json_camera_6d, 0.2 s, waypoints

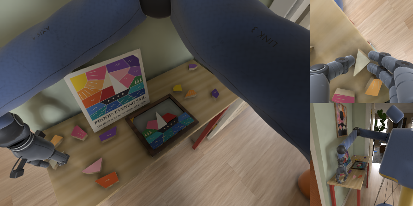R -377 215 564, -7 60 80, -99 -13 1, 28, tips 0 -26 176, 15 24 178, -15 25 178. Base. Camera 629, 7 -60 -80
{"arm": {"position": [-0.377, 0.215, 0.564], "rotation": [-0.108, 0.791, -0.603, -0.992, -0.129, 0.009], "gripper": 0.028, "thumb": [0.000, -0.026, 0.176], "index": [0.015, 0.024, 0.178], "middle": [-0.015, 0.025, 0.178]}, "base": [0.000, 0.000, 0.000]}

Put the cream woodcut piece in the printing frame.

{"arm": {"position": [-0.377, 0.215, 0.564], "rotation": [-0.108, 0.791, -0.603, -0.992, -0.128, 0.009], "gripper": 0.020, "thumb": [0.000, -0.022, 0.176], "index": [0.015, 0.019, 0.178], "middle": [-0.015, 0.021, 0.178]}, "base": [0.000, 0.000, 0.000]}
